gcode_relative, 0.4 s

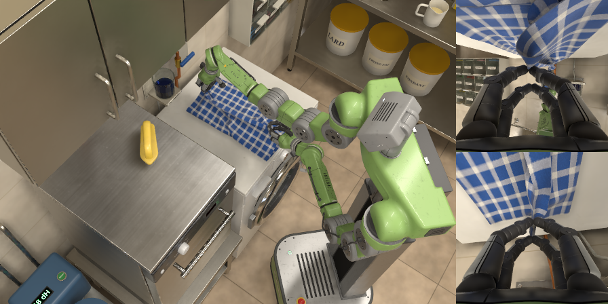R 493 -713 958, 15 -18 -97, 79 62 1, 0, tips 18 -5 148, 18 10 147, -18 5 148, -18 -5 148. L 239 -458 951, 43 -82 -37, 89 46 0, 0, tips 18 1 147, 18 -14 148, -18 -5 148, -18 5 148. Camera 664 680 2802, -10 -49 -87, -99 16 3

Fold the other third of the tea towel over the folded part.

T1 G91 G1 X-59.3 Y-59.8 Z-38.7 A-0.5 B0.0 C-2.5 S0.0
T1 M100 (index) 0.0 -1.0 -2.0
T1 M100 (middle) 0.0 -1.9 -1.9
T1 M100 (ring) 0.0 1.8 -1.9
T2 G91 G1 X-57.0 Y-57.1 Z-29.2 A0.1 B-0.2 C-4.4 S0.0
